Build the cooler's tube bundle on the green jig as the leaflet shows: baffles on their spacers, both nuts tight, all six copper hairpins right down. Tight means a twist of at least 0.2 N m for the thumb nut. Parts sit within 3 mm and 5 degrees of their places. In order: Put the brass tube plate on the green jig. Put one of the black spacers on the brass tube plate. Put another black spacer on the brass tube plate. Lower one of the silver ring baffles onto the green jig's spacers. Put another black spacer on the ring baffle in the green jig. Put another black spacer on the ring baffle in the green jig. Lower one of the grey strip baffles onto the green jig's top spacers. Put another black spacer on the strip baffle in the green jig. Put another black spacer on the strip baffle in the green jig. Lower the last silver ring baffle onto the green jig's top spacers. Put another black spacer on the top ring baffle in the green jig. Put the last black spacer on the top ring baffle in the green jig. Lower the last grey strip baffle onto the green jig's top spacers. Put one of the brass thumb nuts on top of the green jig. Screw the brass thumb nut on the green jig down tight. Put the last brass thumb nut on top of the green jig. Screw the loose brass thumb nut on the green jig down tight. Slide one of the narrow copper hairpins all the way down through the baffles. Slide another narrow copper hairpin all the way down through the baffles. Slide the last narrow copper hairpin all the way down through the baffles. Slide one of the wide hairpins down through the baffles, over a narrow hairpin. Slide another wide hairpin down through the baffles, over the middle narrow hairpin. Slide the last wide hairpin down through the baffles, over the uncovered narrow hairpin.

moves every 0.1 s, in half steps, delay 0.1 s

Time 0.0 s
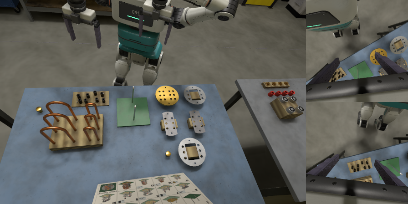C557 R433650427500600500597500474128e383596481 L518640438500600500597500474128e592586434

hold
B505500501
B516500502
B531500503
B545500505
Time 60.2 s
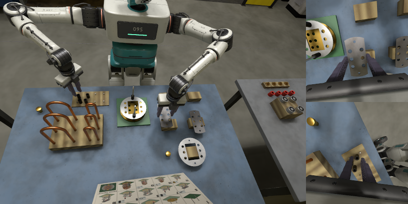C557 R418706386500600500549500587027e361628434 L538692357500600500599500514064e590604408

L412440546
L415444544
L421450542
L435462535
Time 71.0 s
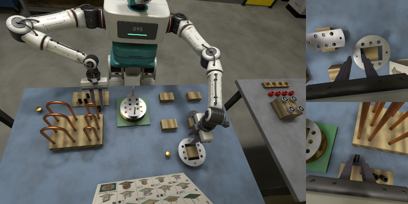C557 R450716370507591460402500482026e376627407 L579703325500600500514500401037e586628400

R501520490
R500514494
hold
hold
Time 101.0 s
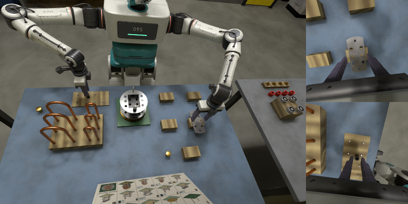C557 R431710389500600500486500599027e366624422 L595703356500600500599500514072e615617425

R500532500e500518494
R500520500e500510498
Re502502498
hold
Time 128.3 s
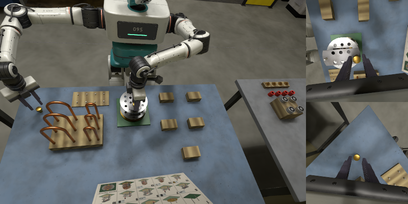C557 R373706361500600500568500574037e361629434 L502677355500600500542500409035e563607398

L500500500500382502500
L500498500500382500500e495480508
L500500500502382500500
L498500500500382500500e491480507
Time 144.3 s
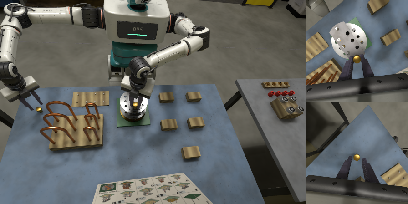C557 R373706361500600500568500574037e361629434 L501677355500600500587500450025e563605399

L500500498500618500500
L500502498500618500500e506516496
L500502498500618500500
L502502498500618500500e504514496
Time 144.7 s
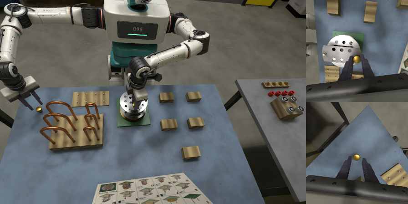C557 R373706361500600500568500574037e361629434 L501677355500600500515500401025e563609397

L502502498500618500500
L502502498500618500500e504514496
L502502498500620500500
L500502498500620500500e504512498
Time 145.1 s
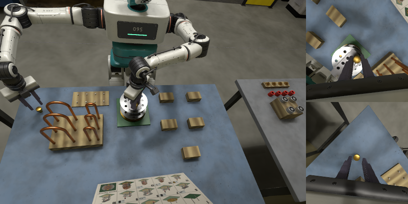C557 R373706361500600500568500574037e361629434 L501677355500600500432500427025e564612397

L502502498500618500500
L502502498500618500500
L502502498500618500500e502508498
L500502498500618500500
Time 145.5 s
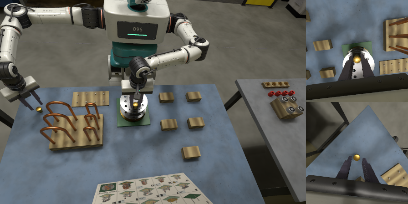C557 R373706361500600500568500574037e361629434 L501677355500600500400500507025e564615396

L500502498500610500510
L500502498500570500509
hold
hold
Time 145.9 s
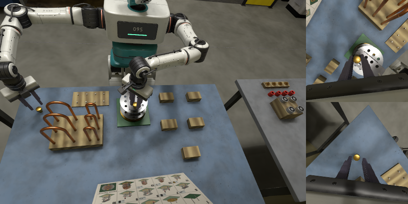C557 R373706361500600500568500574037e361629434 L501677355500600500418500557025e565617395

hold
hold
L500500502500500500500
hold
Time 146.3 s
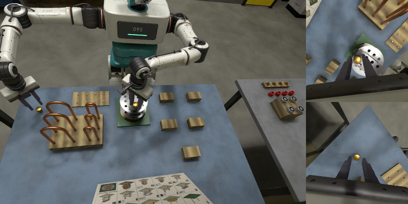C557 R373706361500600500568500574037e361629434 L502678355500600500418500557034e565617395

hold
L500498500500450500500e500490502
L500498500500402500500
L500500500500384500500e500486504
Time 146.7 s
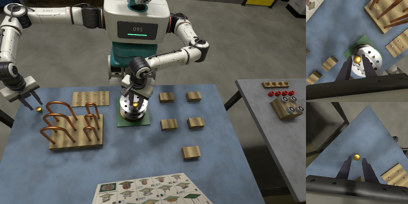C557 R373706361500600500568500574037e361629434 L502677355500600500403500524034e565615396

L500502500500382500500
L500500500500382500500
L500500500500384500500e498486504
L500500500500384500500
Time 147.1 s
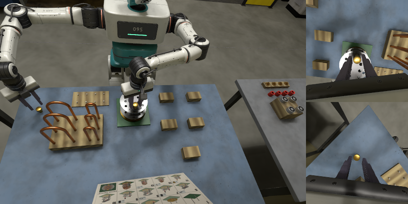C557 R373706361500600500568500574037e361629434 L502678355500600500420500440034e564613396

L500498500500382500500e498484504
L500500500500382500500
L500500500500382500500e498486504
L500500502500382502500
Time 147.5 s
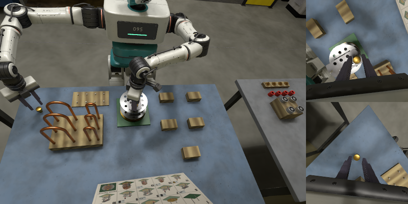C557 R373706361500600500568500574037e361629434 L502678355500600500497500400034e564610397

L500500500500384500500e497480508
L500500500502384500500
L498498500502382500500
L500500500500382500500e496482506
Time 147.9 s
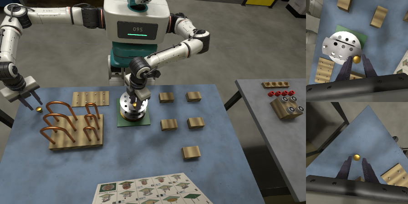C557 R373706361500600500568500574037e361629434 L502677355500600500575500434034e563607398

L500500500500384500500
L500500500500384500500e493480508
L500500500500382500500
L500500500500382500500e491478509
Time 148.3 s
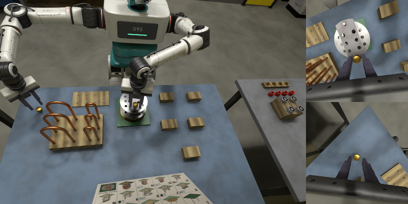C557 R373706361500600500568500574037e361629434 L502677355500600500599500517034e562602400

L500500500500382500500
L500500500500382502500e489478509
L500500500500384502500
L500500500500384500500
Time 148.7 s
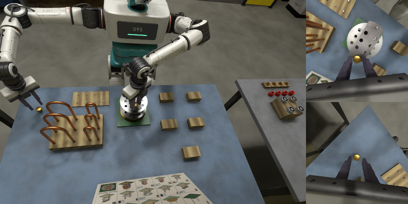C557 R373706361500600500568500574037e361629434 L502678355500600500549500587034e559597402

L500500500500392500479e483478511
L500500500500432500500
L500498500500476500500
hold
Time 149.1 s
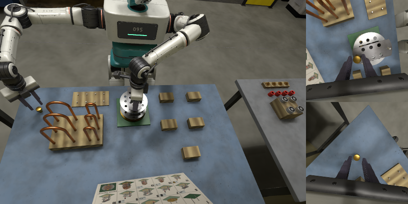C557 R373706361500600500568500574037e361629434 L502677355500600500498500600031e557595404

L500500500
hold
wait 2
L500500498500550500500
L500500498500598500500e515518491
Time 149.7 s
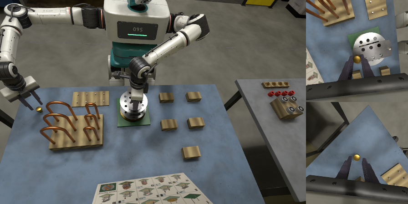C557 R373706361500600500568500574037e361629434 L502677355500600500513500599025e558596403

L500500498500616500500
L500500498500618500500e513520491
L500500498500616500500
L500500500500616500500
